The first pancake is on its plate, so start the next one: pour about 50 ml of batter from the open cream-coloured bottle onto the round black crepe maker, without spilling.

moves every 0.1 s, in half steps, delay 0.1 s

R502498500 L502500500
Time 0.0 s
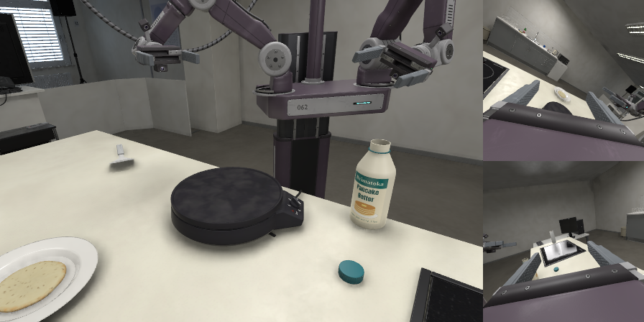C524 R461513434554507416416497445110e475471492 L579521414417507445447460574110e631456471

R512502497500498502500
R525506492
R552512483503494505500
R580522472506488509500
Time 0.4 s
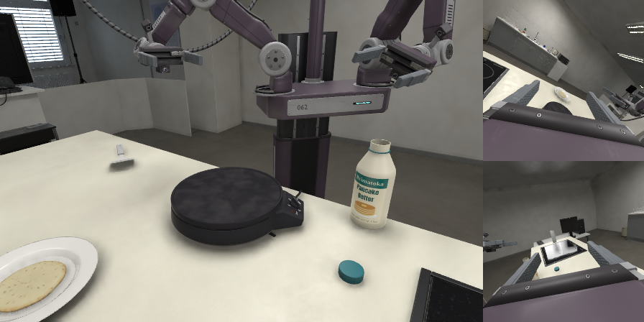C524 R464514433555508417417496444110e476470491 L579522414417508444446460574110e631456471

R597528466507484511500
R601530465507484511500
R599530468507484511500
R599532468507484511500 L502498501
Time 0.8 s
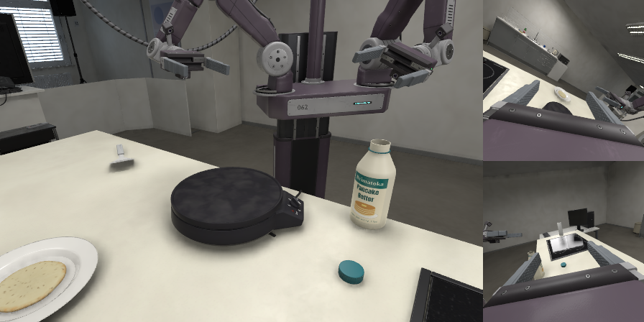C524 R487522425564517425425493435110e485462484 L579522414417508444446460574110e631456471

R600532470509482512500
R600532470509482512500
R600534470510482514500
R600536472510480514500
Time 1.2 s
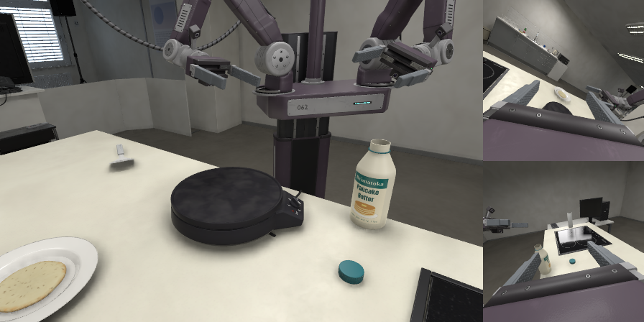C524 R506528419570525433433491426110e491459478 L579521414417508444446460574110e631456471

R598536472510480514500
R596536472510480514500
R597538474508478515500
R597540474508478517500
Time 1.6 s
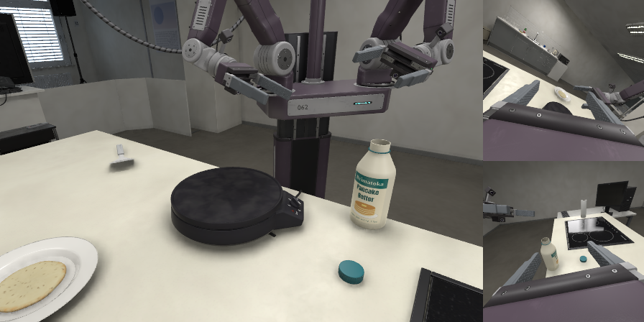C524 R527536412576537447446490416110e499456470 L579521414417508444446460574110e631456471

R595542475511478518500
R595544477511476518500
R592544480511474518500
R586544483511474520500
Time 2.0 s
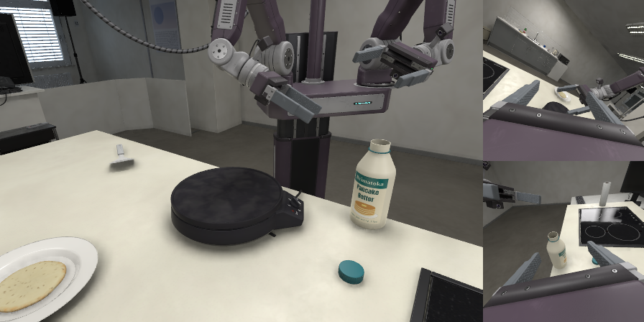C524 R548546407579550464464491407110e509457460 L579521414417508444446460574110e631456471

R577544487511474520500
R570544493511472520500
R557540496511474520500
R545536499510478516500
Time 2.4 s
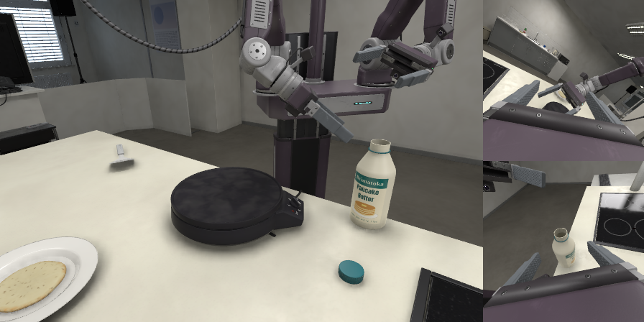C524 R564556404576564486485496401110e519460451 L579521414417508444446460574110e631456471

R531526501507484513500
R517516502504490509500
R507506502501494504500
hold
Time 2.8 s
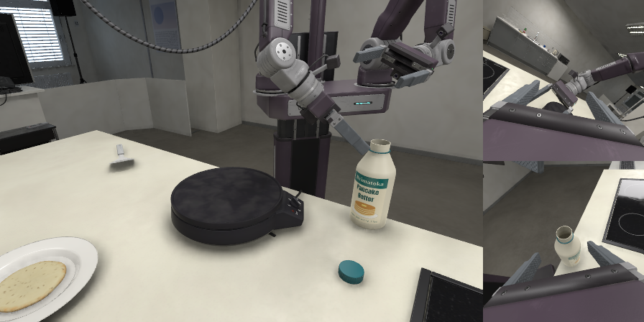C524 R570561404571571498497500400110e525463446 L579522414417508444446460574110e631456471

R500500502500500500500
hold
hold
R502506501
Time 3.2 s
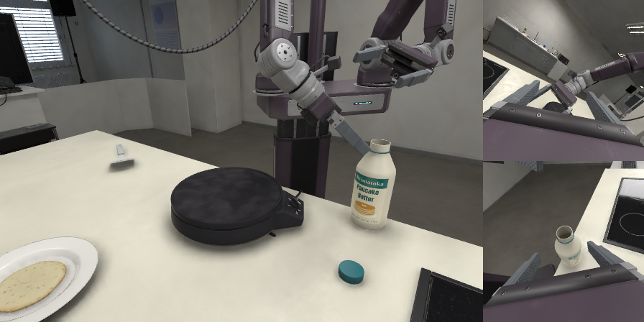C524 R570562404571571498497500400110e525464445 L579521414417507445447460574110e631456471

R508522498
R517542496
R527560493
R535566491
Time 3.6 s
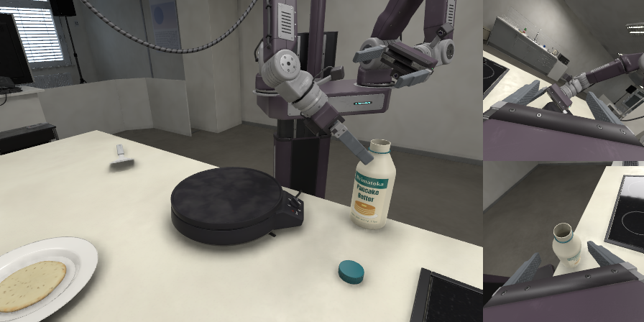C524 R573570403571571498497500400110e527469439 L579521414417508444446460574110e631456471

R540562494
R540556496
R539548499
R535542500
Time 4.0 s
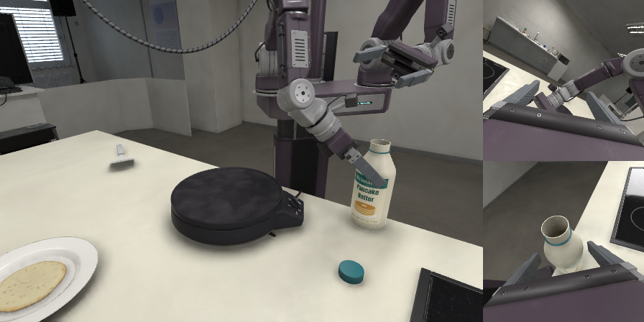C524 R581582402571571499498501400110e531476433 L579522414417508444446460574110e631456471

R533536500
R527526500
R516518500
R509508502
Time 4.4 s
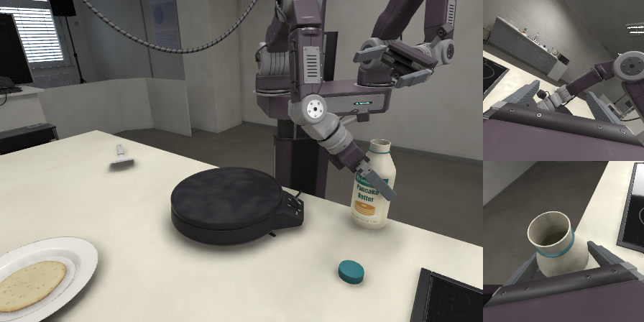C524 R588589401571571498497500400110e536483429 L579521414417508444446460574110e631456471

hold
R500498502
R500498502500500500460
R500500502500500500460
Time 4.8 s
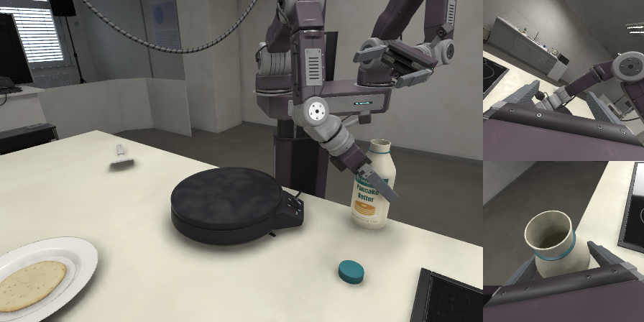C524 R588590401571571498497500400110e537484429 L579521414417507445447460574110e631456471

R499500502500500500460
R499500502500500500460
R499500502500500500490
R499500502500500500490
R499500502500500500490
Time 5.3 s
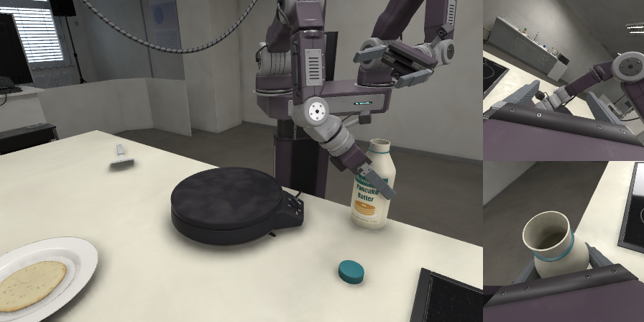C524 R588590401571571498497500400086e537484429 L579521414417507445447460574110e631456471

hold
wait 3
R499488502
R497474503
R485450499
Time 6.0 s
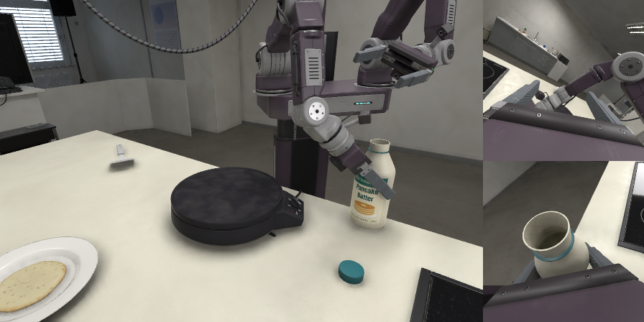C524 R588589401571571498497501400086e537482430 L579522414417507445447460574110e631456471

R471432499
R448426496
R426430493
R413442488496498499500
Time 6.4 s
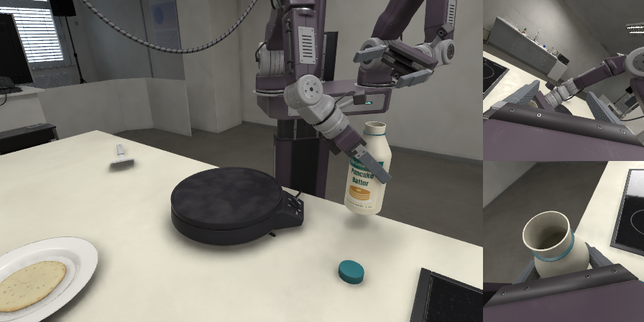C524 R582577401570571498497501400086e532474435 L579521414417507445447460574110e631456471

R406454488492498500500
R400464487488498501500
R398472488484498500500
R398478486480498501500
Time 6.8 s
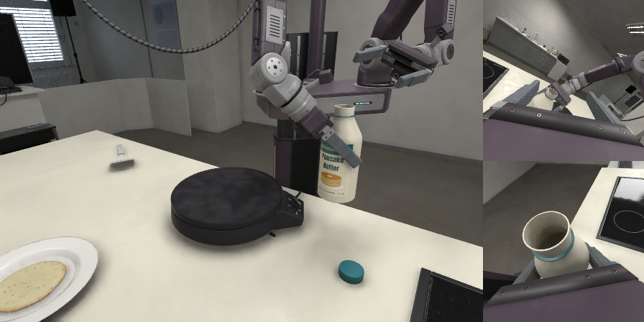C524 R562567398571571495498495400086e520469440 L579522414417507445447460574110e631456471

R395482484478498501500
R396486486476498502500
R395490484473498500500
R395494484471498501500
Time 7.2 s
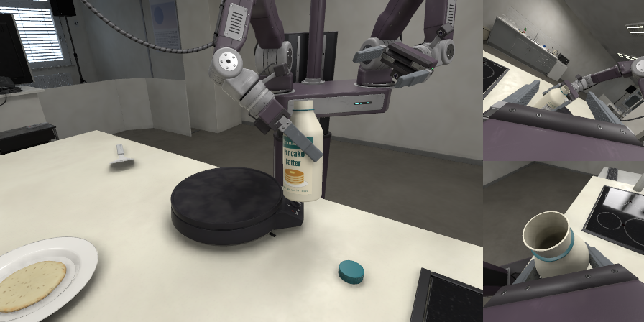C524 R539564394571569485499479402086e508469444 L579521414417507445447460574110e631456471

R395498484469500501500
R397500484466500502500
R402500485463500501500
R408504487463500501500
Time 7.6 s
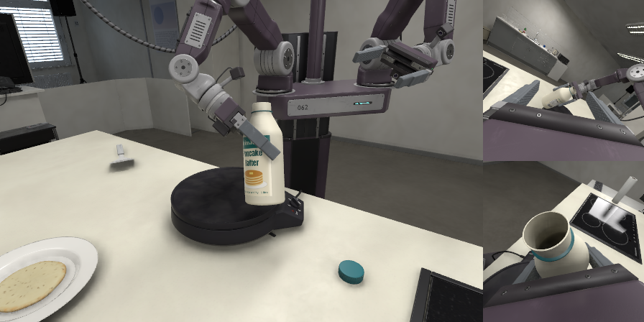C524 R517564390571564470500457410086e495474446 L579521414417508445447460574110e631456471

R419506487463500501500
R435506487464500503500
R450508488464500503500
R472514486463502501500
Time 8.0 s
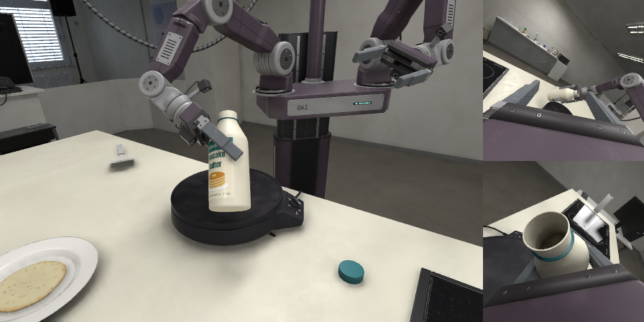C524 R499565387571553454500434425086e483483449 L579522414417508445446460574110e631456471

R492520485463502501500
R501530485465500500500
R503534489465500500500
R502530491467500502500
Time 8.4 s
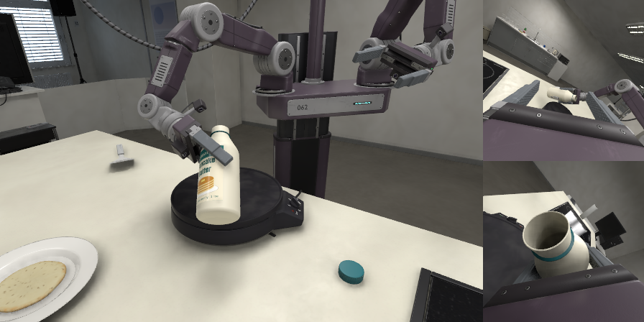C524 R495570383571538441500416445086e477494448 L579521414417508445446460574110e631456471

R501524496473500500500
R502516500482500500500
R502506501488502501500
R502500501
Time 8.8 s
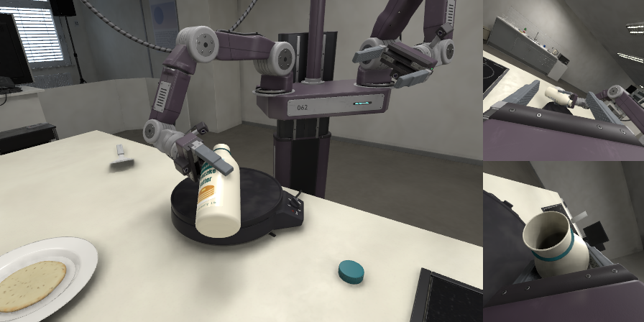C524 R495577381571525435500407464086e474506448 L579522414417508445446460574110e631456471

hold
R503496503498498500500
hold
hold
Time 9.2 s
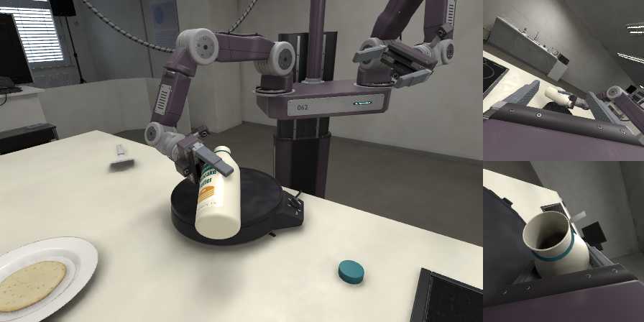C524 R495577381571525434500406465086e474506448 L579521414417508444446460574110e631456471

R502496501490500500500
R502494500480500501500
R502492500473500500500
R500490500471502499500
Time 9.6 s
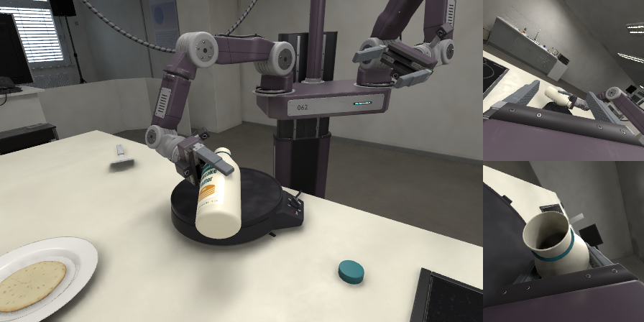C524 R495577381571520433501404472086e473509448 L579522414417508445447460574110e631456471

R501490504475502500500
R501488504480500501500
R503488503484500500500
R503490503485500499500
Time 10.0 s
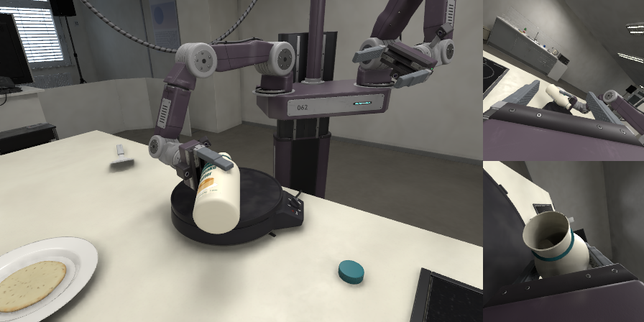C524 R495575381571506430500400491086e472516448 L579521414417508445446460574110e631456471

R503492505488500501500
R501494506490500500500
R501492504492500500500
R503490503492500500500
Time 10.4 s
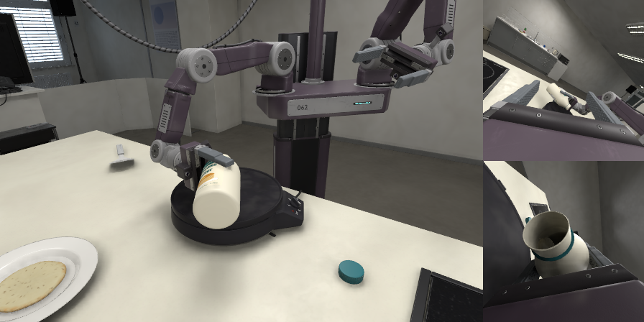C524 R495574381571501429500400499086e472518448 L579522414417508445446460574110e631456471

R503490503494500499500
R503492503496500499500
hold
R502496501498500500500
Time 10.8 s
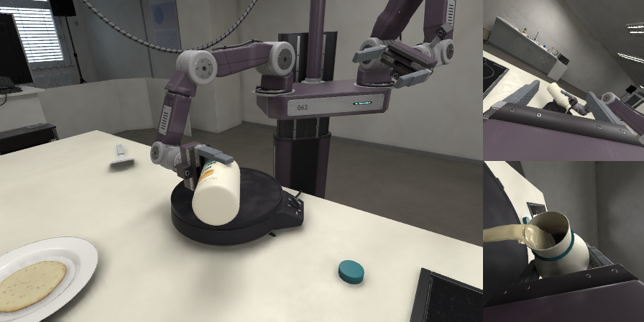C524 R495573381571498430500400503086e472519448 L579522414417508445447460574110e631456471

hold
hold
hold
hold
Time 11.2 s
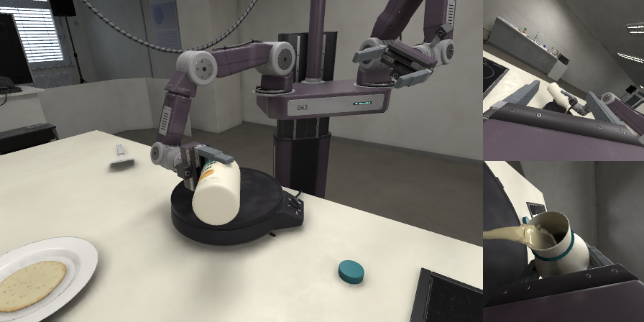C524 R495573381571497430500400503086e472519448 L579522414417508445446460574110e631456471

R503494503
R503492505
hold
hold
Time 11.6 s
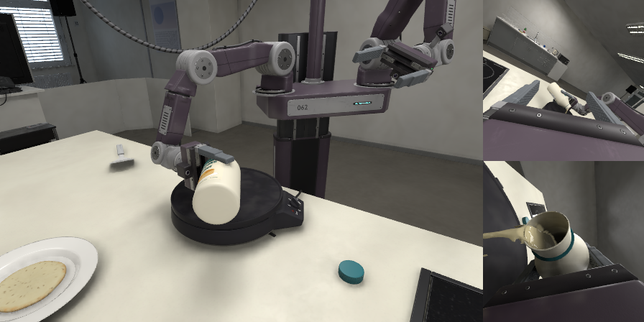C524 R495573382571497429500400503086e472519448 L579522414417508445447460574110e631456471

hold
hold
hold
hold
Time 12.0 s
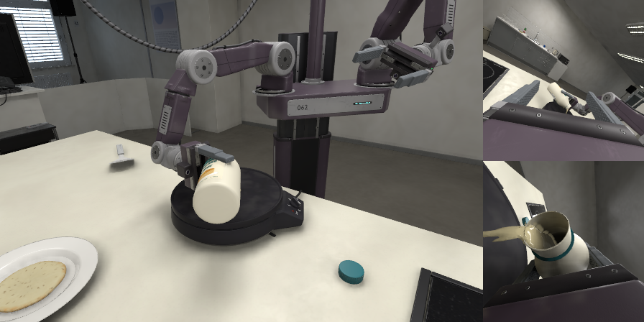C524 R495573382571497430500400503086e472519448 L579522414417508445446460574110e631456471

R503496503498500500500
R503494503
R501494504496500501500
hold
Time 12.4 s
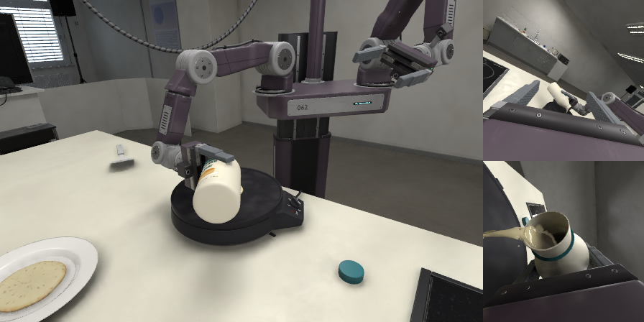C524 R495573382571497430500400504086e472519448 L579522414417508445446460574110e631456471

hold
hold
hold
hold
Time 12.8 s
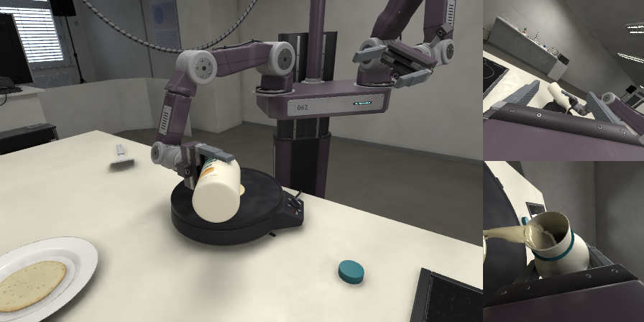C524 R495573382571497430500400505086e472519449 L579522414417508445446460574110e631456471

R502502501510500500500
R502510500521500501500
R502514500529500501500
R502512500533500500500
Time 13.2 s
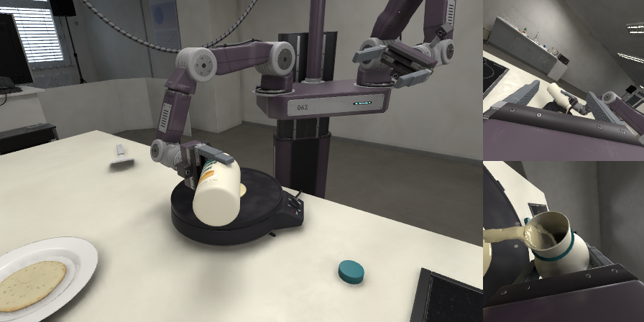C524 R495574381571504430500400494086e472515448 L579522414417508445446460574110e631456471

R502508501535500500500
R501502506535500500500
R502488508533500500500
R502474510533498500500
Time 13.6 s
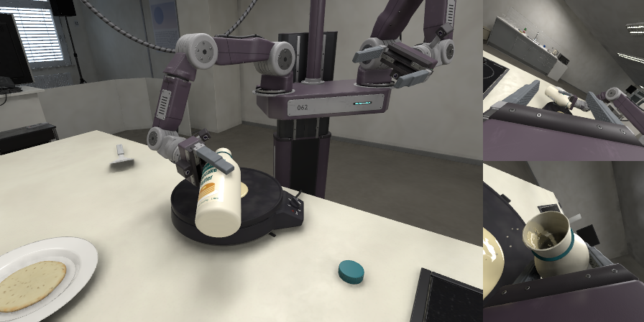C524 R495577381571521433500405470086e473508448 L579522414417508445447460574110e631456471

R503462512533498500500
R501456514533500500500
R502458518533500500500
R505464519533500500500
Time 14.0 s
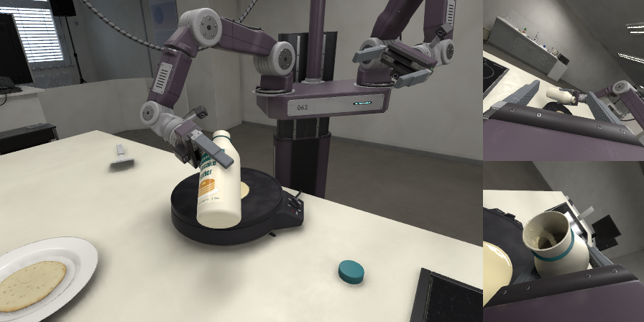C524 R495570383571539441500417445086e477493449 L579522414417508445447460574110e631456471

R516472517533500500500
R533480517533498500500
R554486518533498500500
R572486515533500498500
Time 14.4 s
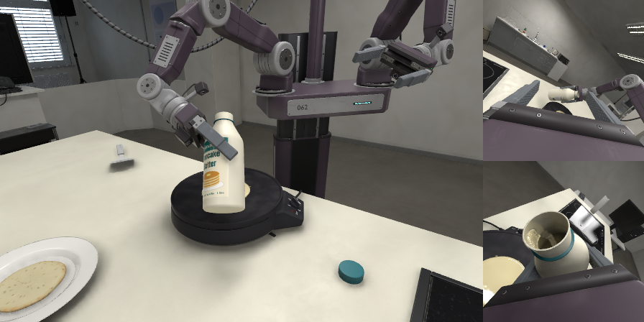C524 R499565387571554454501435424086e483483449 L579521414417508444446460574110e631456471

R586486516533500498500
R595488520533500500500
R600492521531500501500
R604494520531500499500
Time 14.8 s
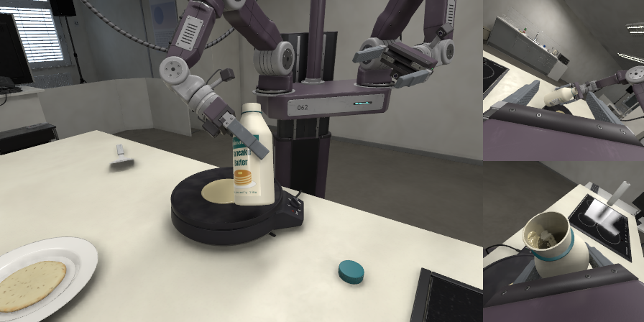C524 R516563390570564470500457410086e495473447 L579522414417508444446460574110e631456471

R606496520528500497500
R606500520526502498500
R604504520522502499500
R604508520522502499500
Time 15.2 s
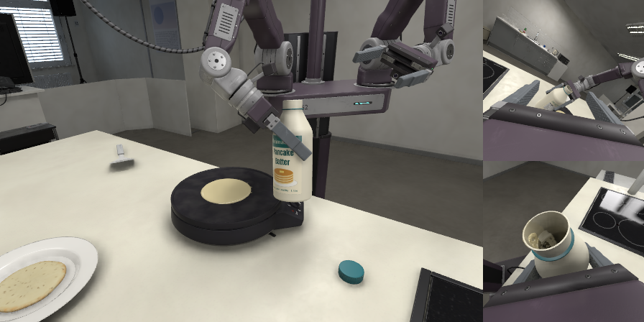C524 R539563394570569485499479402086e508469444 L579522414417508444446460574110e631456471

R603512518520500499500
R603516516518500500500
R601524517514502499500
R598532515508502498500
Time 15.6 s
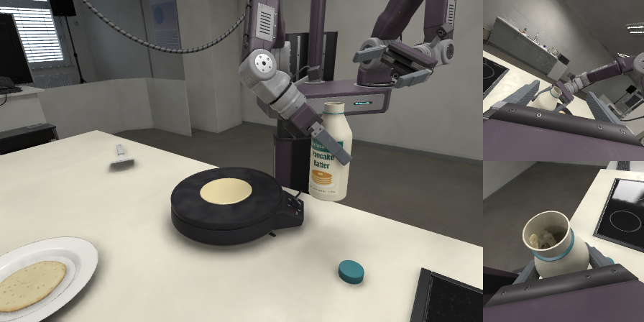C524 R561567398570571496499496400086e520469440 L579521414417508444446460574110e631456471

R592542513504502499500
R583552513
R564558511
R543558508
